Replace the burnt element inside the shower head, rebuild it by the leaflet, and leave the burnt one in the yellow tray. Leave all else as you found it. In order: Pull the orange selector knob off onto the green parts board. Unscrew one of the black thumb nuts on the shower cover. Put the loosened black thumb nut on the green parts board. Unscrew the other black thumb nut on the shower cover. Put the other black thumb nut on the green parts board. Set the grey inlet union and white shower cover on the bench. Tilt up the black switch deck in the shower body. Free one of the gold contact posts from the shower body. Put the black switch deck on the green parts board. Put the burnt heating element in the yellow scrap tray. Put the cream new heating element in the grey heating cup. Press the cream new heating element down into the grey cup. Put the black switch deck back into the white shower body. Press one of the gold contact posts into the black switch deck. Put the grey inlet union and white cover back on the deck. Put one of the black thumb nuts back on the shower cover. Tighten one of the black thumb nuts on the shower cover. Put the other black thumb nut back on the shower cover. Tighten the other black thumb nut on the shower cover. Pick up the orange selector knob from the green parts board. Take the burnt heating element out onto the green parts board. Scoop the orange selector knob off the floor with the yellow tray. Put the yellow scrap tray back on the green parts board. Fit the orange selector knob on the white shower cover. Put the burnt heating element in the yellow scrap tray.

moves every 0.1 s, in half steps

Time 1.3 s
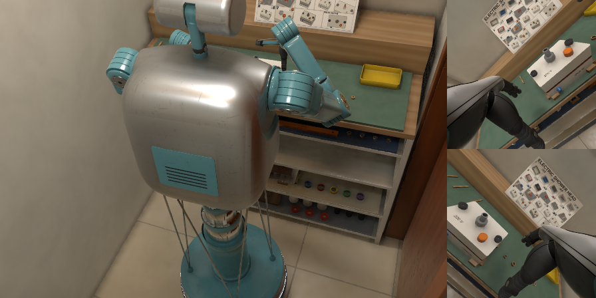C548 R534740562500600500532500595096t515488623i521606624m504606625e562740498 L459752574500600500467500405096t515512623i521394624m504394625e415758521

hold
E499490
E498464
E497432
E496408
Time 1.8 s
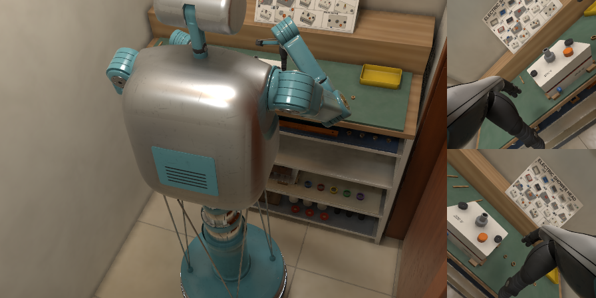C548 R534740562500600500532500595096t515488623i521606624m504606625e562740498 L459752574500600500467500405096t515512623i521394624m504394625e415758521

E496403
E496419
hold
hold
hold
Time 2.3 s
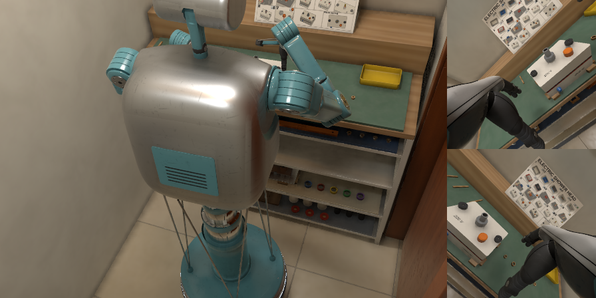C548 R534740562500600500532500595096t515488623i521606624m504606625e562740498 L459752574500600500467500405096t515512623i521394624m504394625e415758521

hold
hold
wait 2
R506496517506498499500 L485498509e479496512
R513490538512498497500 L467498520e454492524
R520484557517496494500 L450498535e431484532
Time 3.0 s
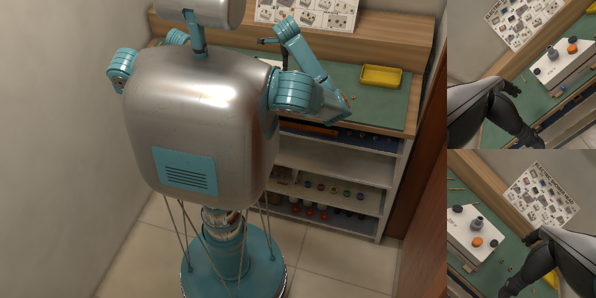C548 R536739567501600505531495595096t515488623i521606624m504606625e563739498 L454752577500600500467500405096t515512623i521394624m504394625e410757523

R523482567522494494500 L439498544e431482528
R523484573524494495500 L434498549
R523484577526496494500 L432496548
R523482577526494494500 L430498548
R522482576526494494500 L431498550
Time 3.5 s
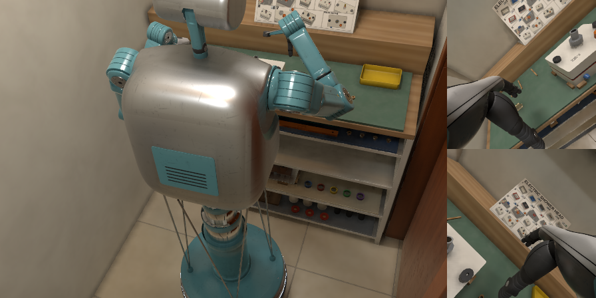C548 R542734587505597526525474593096t515488623i521606624m504606625e564736500 L437751590500600500467500405096t515512623i521394624m504394625e396753528

R523484577526494494500 L429500551
R524488579526494494500 L430498553
R524488579527494492500 L430500553
R525484577528494494500 L429500551
R524482575526494494500 L428498549
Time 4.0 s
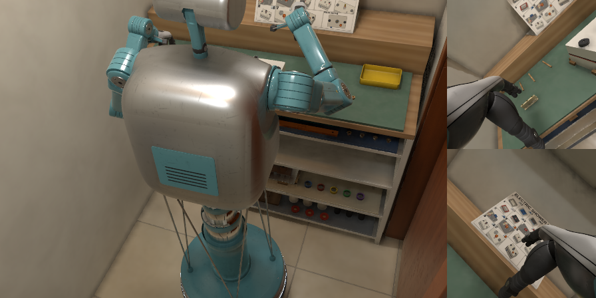C548 R548730608509588547519453586096t515488623i521606624m504606625e564734504 L419751603500600500467500406096t515512623i521394624m504394625e387749531

R522484576526494494500 L430496548
R521486577526494494500 L434494549
R519488573526494494500 L437494545
R518490562522496494500e492482521 L447496538
R515494546518498496500 L458498529
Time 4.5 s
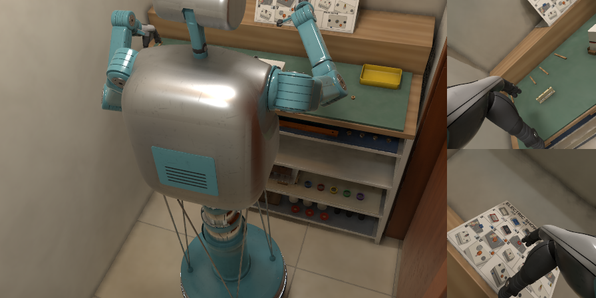C548 R553726627510577563512436576096t515488623i521606624m504606625e561730510 L403750614500600500467500405096t515512623i521394624m504394625e381743535

R509496524510498498500 L476498516
R504498509
hold
hold
hold
R517492499500502500500
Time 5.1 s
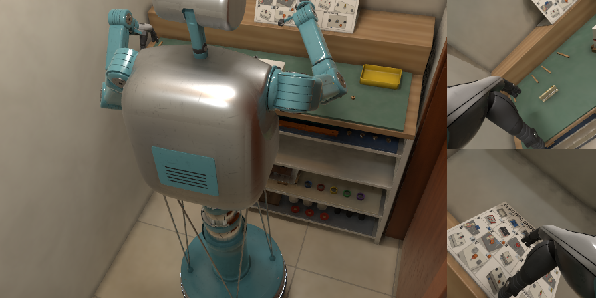C548 R554726629510575566511434574096t515488623i521606624m504606625e561729511 L401749615500600500467500405096t515512623i521394624m504394625e380742536

R537484498500504500500
R556480498500508500500
R568480499500510500500
R575478500498510501500
R577474499498510501500
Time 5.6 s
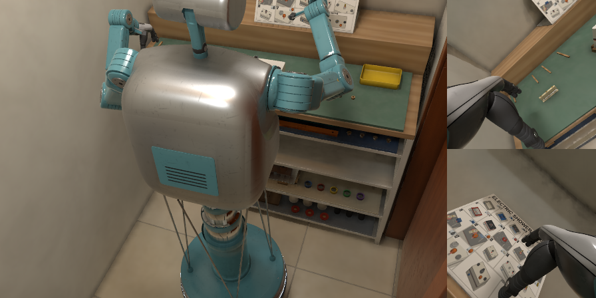C548 R569721629514575565516434573096t515488623i521606624m504606625e566724511 L401749615500600500467500405096t515512623i521394624m504394625e380742536

R576474497500510500500
R576472497500510500500
R574470498500510500500
R574474498500510500500
R563478497500508500500
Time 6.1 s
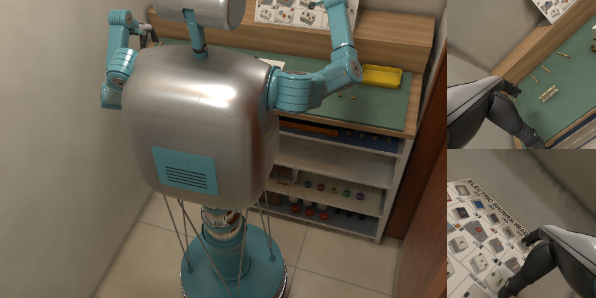C548 R588714628520575563523434572096t515488623i521606624m504606625e571717511 L401749615500600500467500405096t515512623i521394624m504394625e380742536

R549484497500506500500
R527492496
hold
R500500500
hold
hold
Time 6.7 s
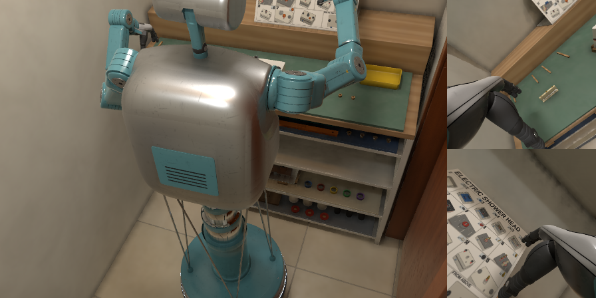C548 R595712628521575562524434571096t515488623i521606624m504606625e573714511 L401749615500600500467500405096t515512623i521394624m504394625e380742536

R485506492495500503500t500505501i500495501m500494500
R467514482489500505500t500511501i500489501m500489500
R450522473485500505500t500511501i500488501m500488500
R436528468483500506500t500513500i500488500m500488500e500520487
R430530464481500507500t500512500i500489500m500488500
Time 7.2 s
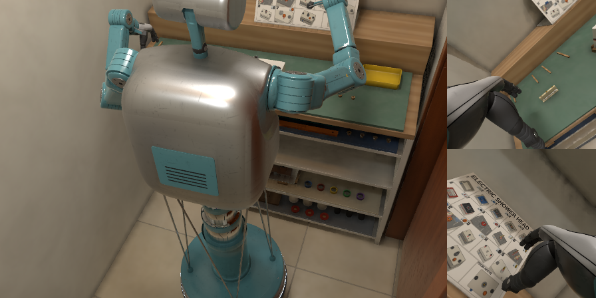C548 R584717621518582554527443578074t515502624i521591626m504592625e573718509 L401749615500600500467500405096t515512623i521394624m504394625e380742536

R428530461479500508500t500512500i500489500m500488500
R429526458477500508500t500506500i500497500m500498500
R431524457477500508500t501521498i500488499m500494499
R430526460479500508500t500503500i500497500m500496500
R427530462479498508500t501512499i500491499m500493499
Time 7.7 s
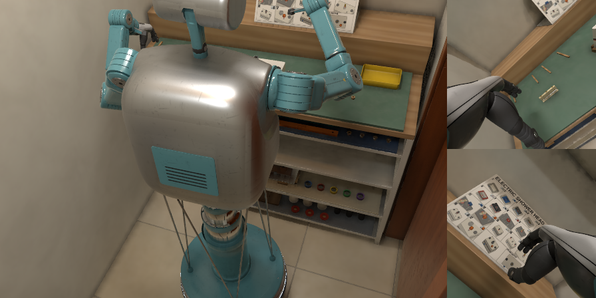C548 R565725610513592537530460587045t516519624i521578625m504581625e571723508 L401749615500600500467500405096t515512623i521394624m504394625e380742536

R425532462477498508500t499493500i500502500m500498500
R427534462477500507500i500502500
R428534461478500506500m500501501
R428532461479500508500
R429530463479500508500
